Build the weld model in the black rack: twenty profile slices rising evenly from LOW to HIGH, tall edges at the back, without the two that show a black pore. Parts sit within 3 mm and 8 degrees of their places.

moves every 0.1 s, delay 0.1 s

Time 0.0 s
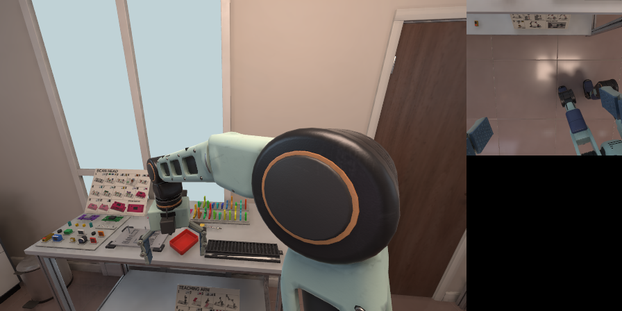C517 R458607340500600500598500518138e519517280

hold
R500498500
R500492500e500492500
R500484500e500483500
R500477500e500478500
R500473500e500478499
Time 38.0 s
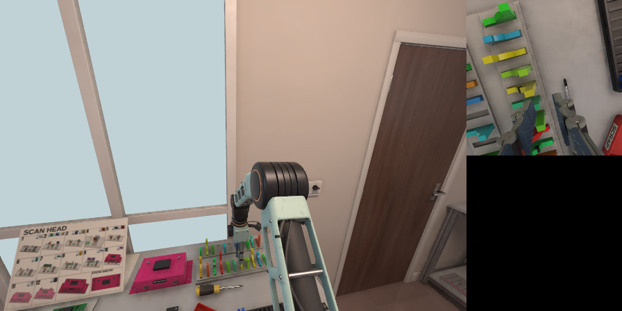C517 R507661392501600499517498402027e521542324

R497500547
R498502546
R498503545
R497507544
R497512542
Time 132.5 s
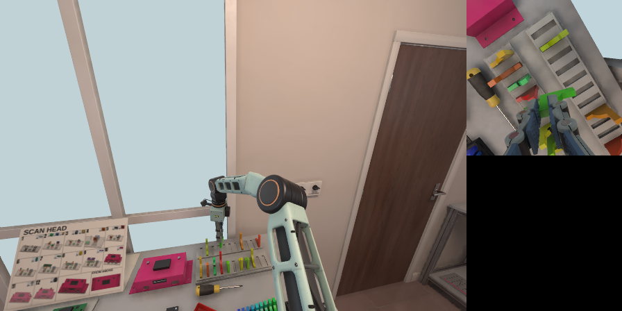C517 R486649403500600501521499598013e530551333

R515497489499519500500
R515499489500519500500
R516500488500519500500
R515500488499518500500
R515499489499518499500
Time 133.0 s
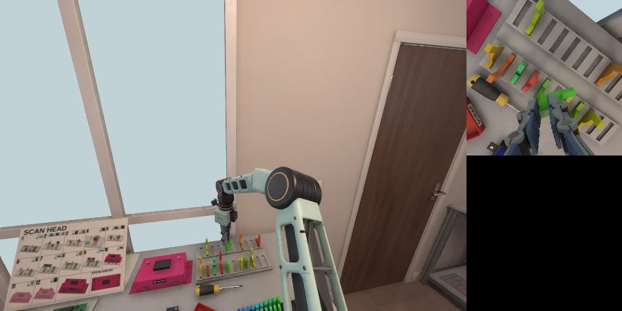C517 R494649397500600500554500584013e533544326

R515500489500519499500
R515499488500518500500
R515499488500519500500
R516500488500519500500
R515500488499518500500
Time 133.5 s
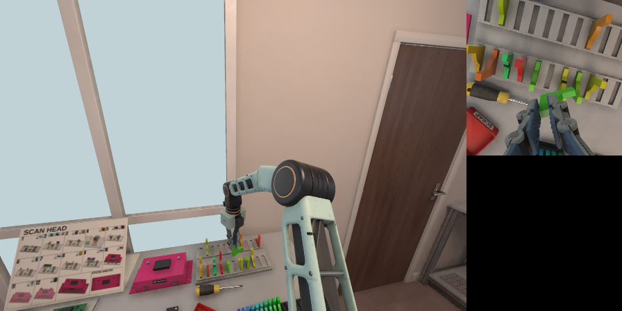C517 R502649390500600501580499559013e535537320

R515499488499518500500e506491489
R515500488500519500500
R516500488500519500500
R516500489500518500500
R515500489499518500500
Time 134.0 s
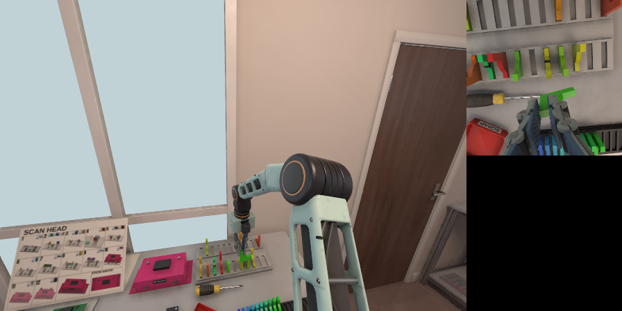C517 R510649384500600500595500531013e536533315

R515500489499519500500
R516500489500519499500
R516500489500518499500
R516500488500518500500
R515499488500519500500
